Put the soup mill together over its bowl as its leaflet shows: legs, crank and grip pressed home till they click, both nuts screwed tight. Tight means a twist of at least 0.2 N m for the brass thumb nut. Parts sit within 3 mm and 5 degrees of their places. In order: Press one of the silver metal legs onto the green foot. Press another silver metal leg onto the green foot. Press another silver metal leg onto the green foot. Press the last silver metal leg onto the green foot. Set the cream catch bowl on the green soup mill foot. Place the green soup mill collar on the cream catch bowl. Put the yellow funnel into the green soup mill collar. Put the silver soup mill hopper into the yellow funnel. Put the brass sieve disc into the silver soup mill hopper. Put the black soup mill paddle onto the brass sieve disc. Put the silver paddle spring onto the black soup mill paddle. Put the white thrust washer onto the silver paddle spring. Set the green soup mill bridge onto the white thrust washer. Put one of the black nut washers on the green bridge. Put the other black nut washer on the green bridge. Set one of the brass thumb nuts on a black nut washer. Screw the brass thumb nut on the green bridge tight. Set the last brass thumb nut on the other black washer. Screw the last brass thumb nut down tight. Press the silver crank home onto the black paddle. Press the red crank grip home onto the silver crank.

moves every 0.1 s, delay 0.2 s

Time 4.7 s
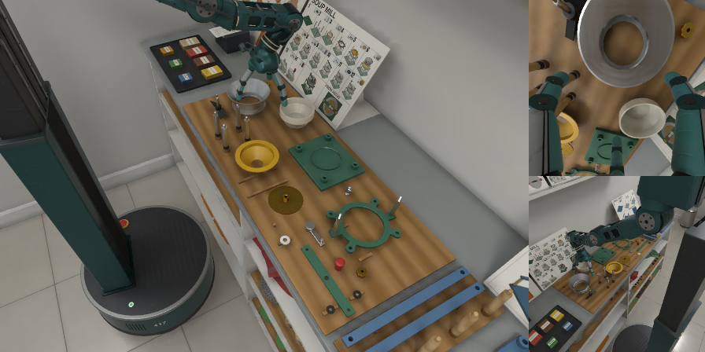C549 R499687498500600500595500532148t500416653i573542653m427542653e461604478

hold
R500501499500504500500t500506500i495497500m505497500
R500502499500510500500t500512500i490494500m510494500
R499504498500517500500t500511500i490494500m510494500
R499505496500523500500t500508500i491495500m509495500
R499506496500527500500t500506500i491495500m509495500
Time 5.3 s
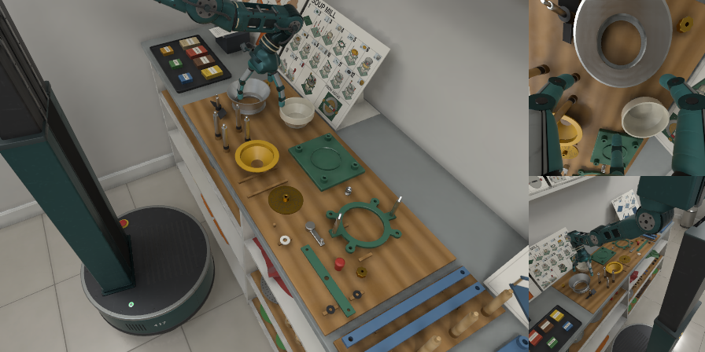C549 R499688498500600500598500519130t500427653i563537653m437537653e461605476

R499505496500528500500t500505500i491495500m509495500
R499505496501529500500t500506500i491495500m509495500
R499504496501528500500t500507500i491495500m509495500
R499502495500528500500t500508500i490494500m510494500
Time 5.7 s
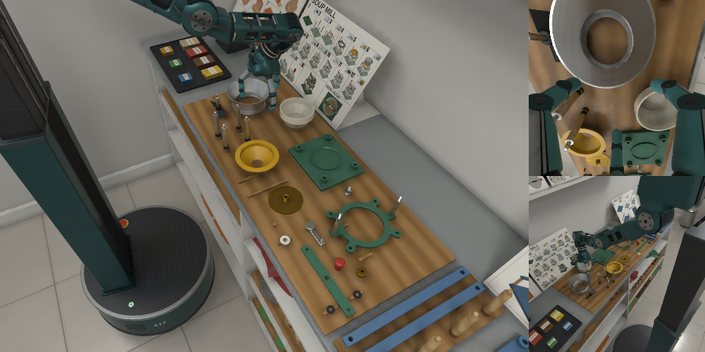C549 R499690496500600500598500478108t500434653i553530653m447530653e457612471

R499500495500528500500t500508500i490494500m510494500
R499499496500529500500t500508500i490494500m510494500
R499498496500528500500t500508500i490494500m510494500
R499495495500528500500t500508500i489494500m511494500
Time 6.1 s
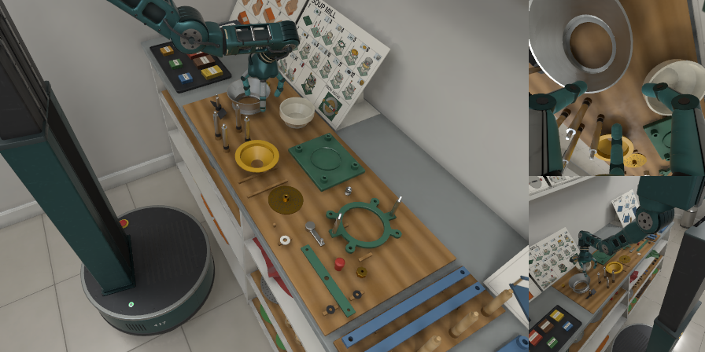C549 R498690494500600500577500436080t500446653i539523653m461523653e451620465

R499493495500528499500t500510500i489494500m511494500
R498491495500528499500t500512500i489494500m511493500
R498489495500528500500t500512500i493496500m507496500
R498488495501529500500t500513499i495497499m506497499
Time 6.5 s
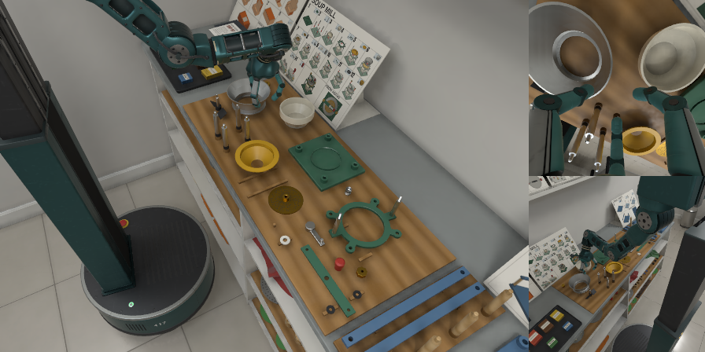C549 R498687493500600500550499413055t500457653i528516653m472516653e443627460

R498488494500529500500t500513499i496498499
R498490493500528500500t500504499i494496498m506496498
R498492493500528500500t500510496i483490493m517490493
R498495492500528500500t500504500i500500501m500500501
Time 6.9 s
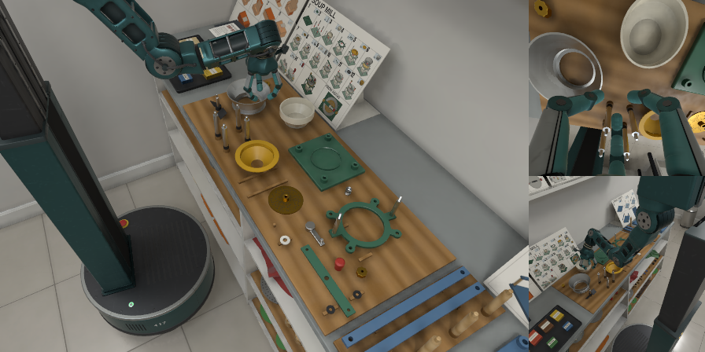C549 R497682490500600500510500400036t500471652i522513652m478512652e435632457

R497497491500528500500t500506499i495497498m505497498
R494498486500527500500t500512496i489494494m510494494
R491499479500525500500t500499502i506503502m494503502
R489499472500512500500t500495503
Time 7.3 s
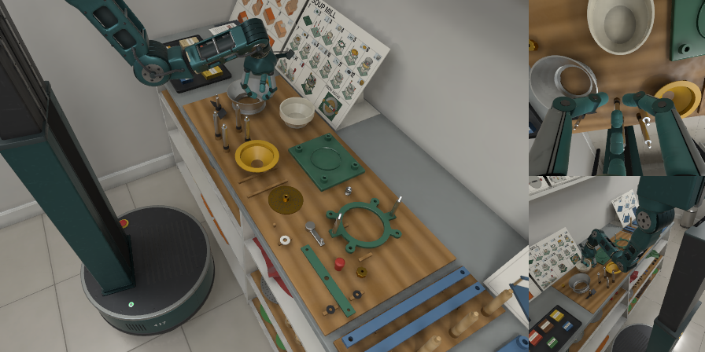C549 R496681486500600500469500405014t500481650i512507648m488507648e427636455

R486499468499494500500
R487499470499480500500
R489500477500474500500t500499500
R491500483500476500500
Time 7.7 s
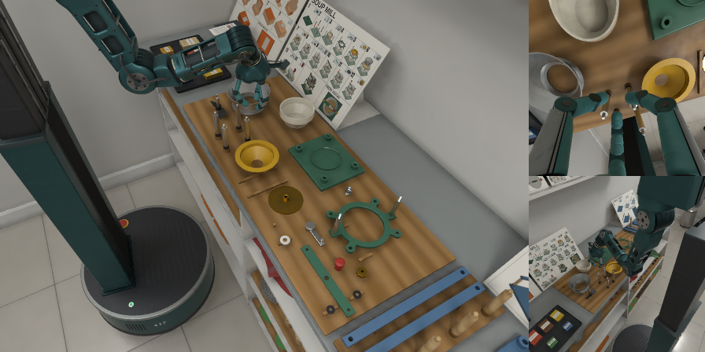C549 R490680472500600500475500403032t500476652i521512652m479512652e421638450

R492500486500482500500
R495500490500490501500
R497500496499496501500
hold
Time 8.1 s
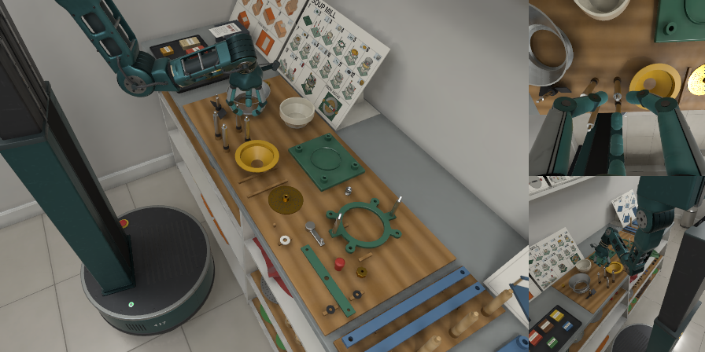C549 R487680467500600501497501400033t500475652i521512652m479512652e422638448

hold
R501502500
R500509500501500500500
R499516500
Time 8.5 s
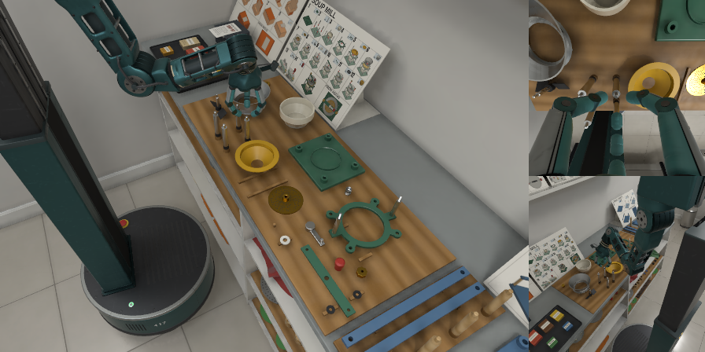C549 R487681467500600500498500400033t500475652i521512652m479512652e422638448

R498521500
R499523500
R499520500
R500514500
